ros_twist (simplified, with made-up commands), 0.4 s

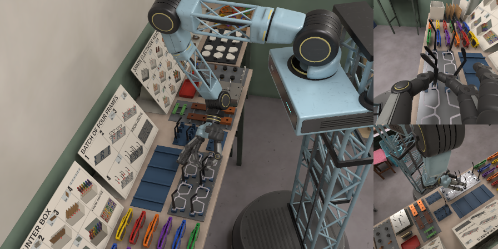R 438 -12 107, 34 74 -58, 91 -41 1, 3, tips 0 -14 175, 30 96 176, 0 12 178, -30 96 176. Camera 528 1028 1390, -2 -71 -71, -99 10 -7

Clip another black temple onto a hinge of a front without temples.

twist: {linear: {x: 0.003, y: 0.002, z: -0.008}, angular: {x: 0.01, y: -0.02, z: -0.02}}
gripper: {position: 0.000}
thumb: {thumb_x: 0.000, thumb_y: 0.000, thumb_z: 0.000}
index: {index_x: 0.000, index_y: 0.000, index_z: 0.000}
middle: {middle_x: 0.000, middle_y: 0.000, middle_z: 0.000}
ring: {ring_x: 0.000, ring_y: 0.000, ring_z: 0.000}
